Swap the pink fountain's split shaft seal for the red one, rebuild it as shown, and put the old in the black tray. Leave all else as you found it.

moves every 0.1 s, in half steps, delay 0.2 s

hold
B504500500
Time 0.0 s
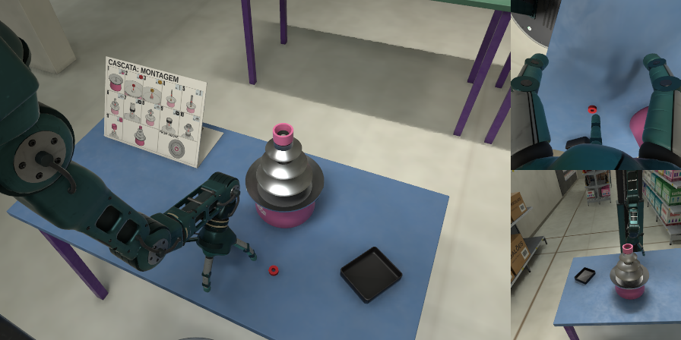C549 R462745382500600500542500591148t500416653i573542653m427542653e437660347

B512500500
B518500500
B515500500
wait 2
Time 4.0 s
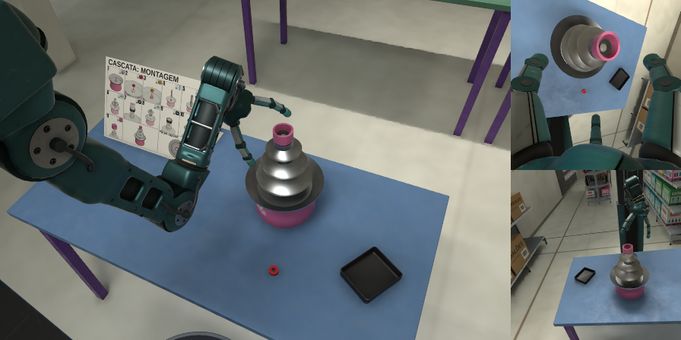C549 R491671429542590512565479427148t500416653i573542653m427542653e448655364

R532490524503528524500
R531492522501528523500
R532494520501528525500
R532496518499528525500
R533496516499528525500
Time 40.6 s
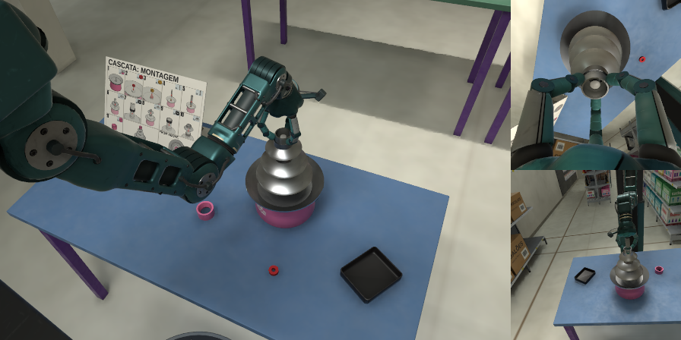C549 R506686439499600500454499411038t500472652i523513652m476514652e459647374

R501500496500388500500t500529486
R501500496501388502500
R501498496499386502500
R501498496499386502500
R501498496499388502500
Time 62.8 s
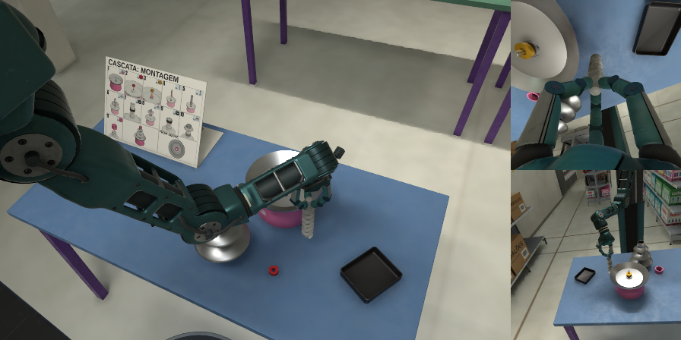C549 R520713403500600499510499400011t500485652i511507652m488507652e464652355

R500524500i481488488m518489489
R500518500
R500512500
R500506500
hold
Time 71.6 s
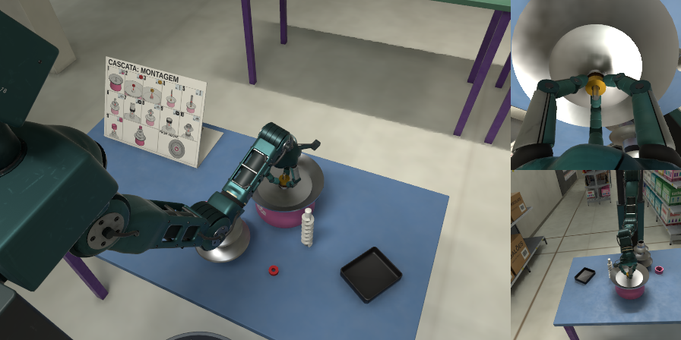C549 R506732440500600499466499406026t500478652i519511652m482510652e460691374

R498500499499386502500t500522489i473484482m525485484
R498500499499388502500t500523488i471483481m527485482
R498500499499388502500
R498500499500390500500
R498500499502398501500
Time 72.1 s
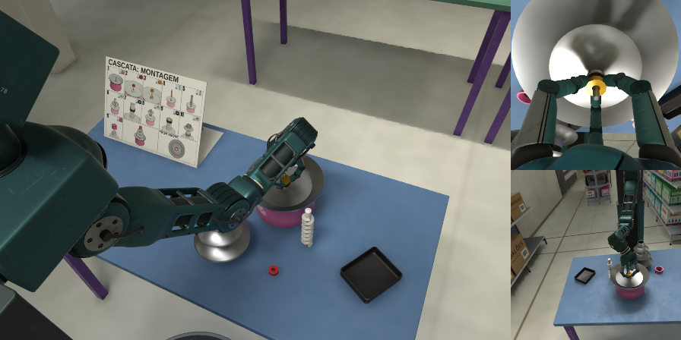C549 R506732440501600499570499429026t500479652i519511652m483510652e471681379

R500500500499410502500
R498498499498430501500t500512495i483490491m516491492
R498496499500462500500t500501500i498499500m502499500
R498496499500488500500t500499500i501500500m499500500
R498498499500498500500t500498500i501501500m499501500
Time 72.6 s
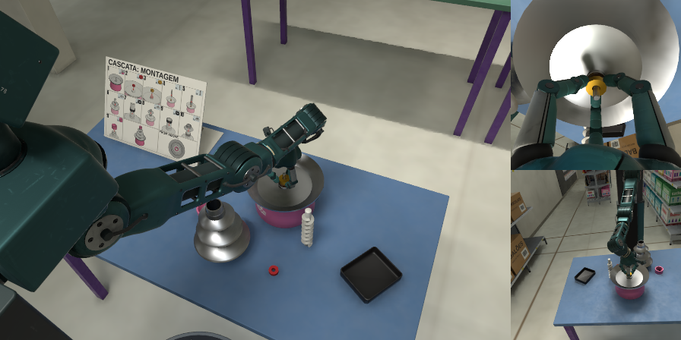C549 R506732440501600500600499501026t500479652i519511652m482510652e480661391

R498498501500516500500t500498499i501501499m499501499
R499500502500548500500t500498499i501501499m499501499
R500500500500574500500t500495500i505503499m495503499
R500502500500590500500t500495501m494503500
R500502500500602500500i503502500
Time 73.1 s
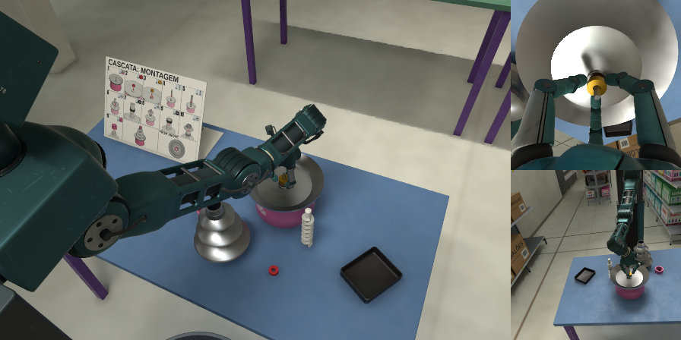C549 R506731440500600500598499480033t500475651i522513652m479512652e479665390

R501502498500610500500
R499500498500614500500t500499500m499500500
R498500499500614500500
R498500499501612498500t500501500
R498500499501612498500t500507500i495497500m505497500
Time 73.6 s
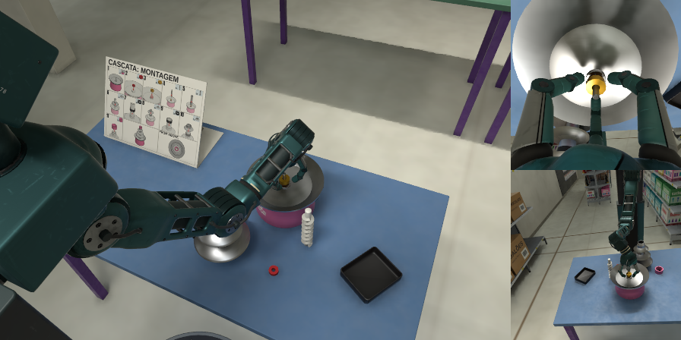C549 R506731439500600499538499408043t500471652i526515652m474515652e469683378

R498500501500610500500t500510500i491495500m509495500
R499500502500578500500t500504499i495497499m505497499
R501500502501534498500t500510495i487492494m513492494
Rt500517490i478487486m520488487
Rt500520490i475486484m523487485
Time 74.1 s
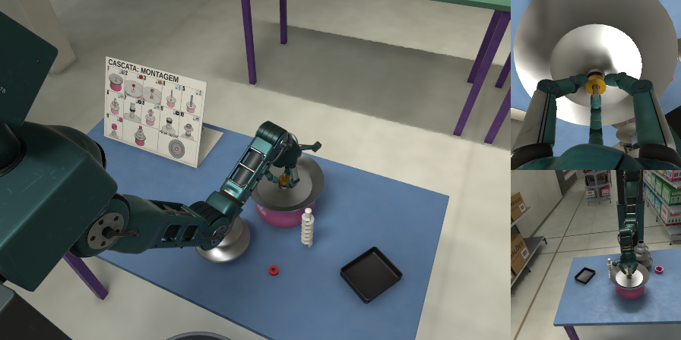C549 R506731440499600500454499411031t500476652i521512652m480511652e459691374

R498498499t500512495i484491491m515492492
Rt500511495
R498498499500486500500
R499498498498446501500
R499498498498408501500
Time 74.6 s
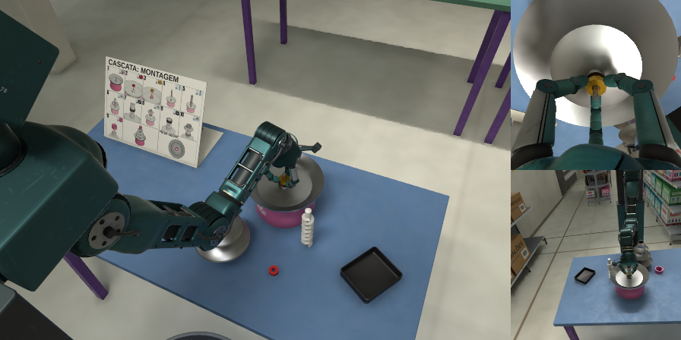C549 R506732440500600500455500411027t500478651i519511651m482510650e459691374

R498498499500390500500t500514494i482489490m516491491
R500498500502386501500t500516492i479488487m519489489
R501498498501386502500t500518491i476486485m521488487
R501498498499388502500m522487487
R500498500500388500500
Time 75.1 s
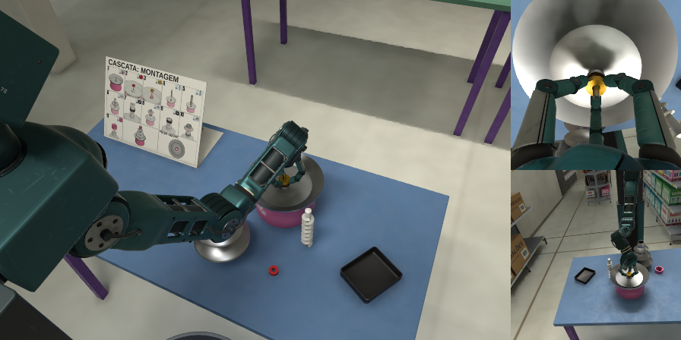C549 R506732440501600499539499408026t500478651i519511651m482510650e466686376

R500498500500390500500
R500498500499400502500
R500498500499410502500t500516492i478487487m520489488
R498498499500436500500t500507497i490494495m509495496
R498498499500470500500t500499500i500500501m500500501
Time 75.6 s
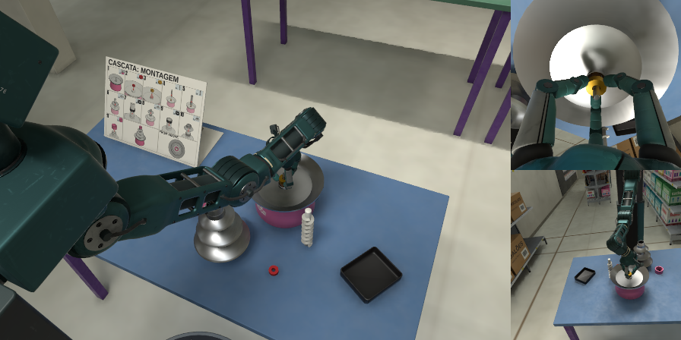C549 R506732440501600500596499473026t500479650i519511651m482510650e477669387

Ri501500500m499500500
Rt500498500i501501500m499501500
R500500500500524500500t500498500i501501499m499501499
R499500502500558500500m499501499
R500500500500580500500
